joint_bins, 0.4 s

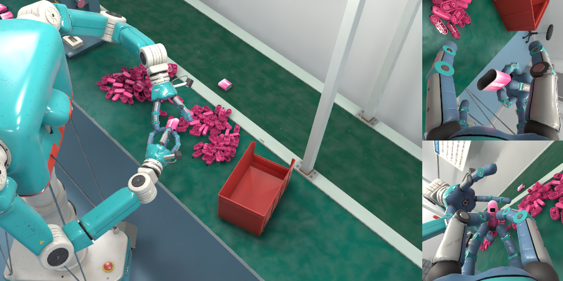R joints 18 7 -34 93 93 -34 116, 423 87 160, 28 96 4, -15 9 -98, 18, tips 0 -14 121, 16 0 122, 0 17 123, -17 0 123. L joints 30 48 -34 121 -113 62 28, 430 126 165, 30 -66 -69, 78 -25 57, 126, tips 0 73 123, 73 0 123, 0 -72 123, -72 0 123. Torso joints 450. Camera 539 -938 1376, 1 64 -77, 100 2 3

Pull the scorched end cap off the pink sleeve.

128 128 128 128 128 128 128 6 128 128 128 128 128 128 128 128 128 128 128 128 117 122 142 88 217 116 39 204 128 115 128 114 128 127 128 143 128 144 128 127 128
